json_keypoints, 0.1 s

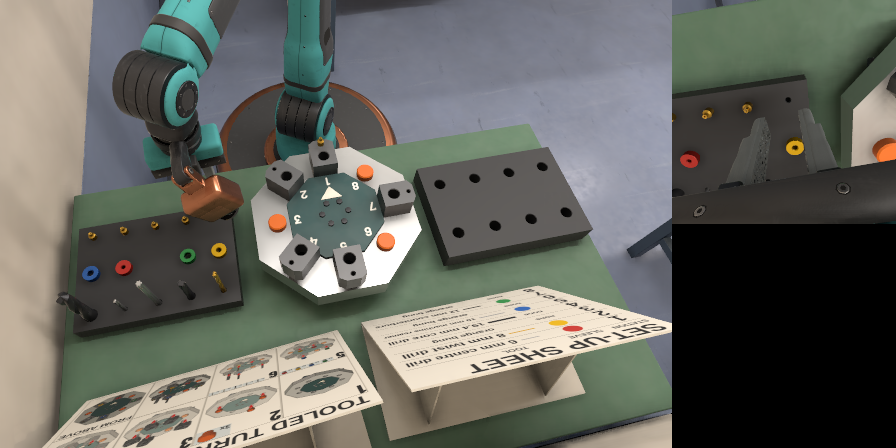R 477 -170 126, 0 1 -100, -26 97 1, 28. Camera 905 34 777, -47 4 -88, 3 100 3
{"arm": {"points": [477.2, -170.5, 245.7, 483.5, -192.8, 125.6, 471.1, -146.2, 125.9]}}

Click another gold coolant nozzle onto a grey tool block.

{"arm": {"points": [493.6, -210.1, 214.3, 499.9, -233.6, 94.3, 487.5, -187.1, 94.2]}}
